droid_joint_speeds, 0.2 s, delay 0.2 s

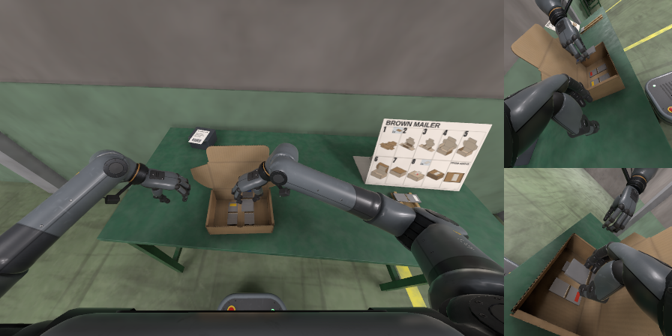R joints 37 43 -52 119 70 -66 -21, 446 10 127, -1 -1 -100, 2 100 -1, 34, tips 16 27 123, 26 78 124, 6 78 124, -14 43 56. L joints -2 63 -4 124 89 -73 -44, 439 269 144, 0 0 -100, -28 96 0, 40, tips 16 -18 124, 26 -75 125, 6 -75 124, -15 -75 121. Torso joints 760. Base. Head 0 49. Camera 128 0 662, 66 0 -75, 0 -100 0

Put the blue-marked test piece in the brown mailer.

[0.09, -0.31, -0.17, -0.30, -0.13, 0.07, 0.04, 0.79, 0.000, 0.000, 0.000, 0.000, 0.000, 0.000, 0.000, 0.000, 0.000, 0.000, 0.000, 0.000, 0.01, -0.01, -0.01, -0.03, 0.01, -0.01, -0.02, 0.58, 0.000, 0.000, 0.000, 0.000, 0.000, 0.000, 0.000, 0.000, 0.000, 0.000, 0.000, 0.000, 0.000, 0.000, 0.000, 0.00, 0.00, 0.00]
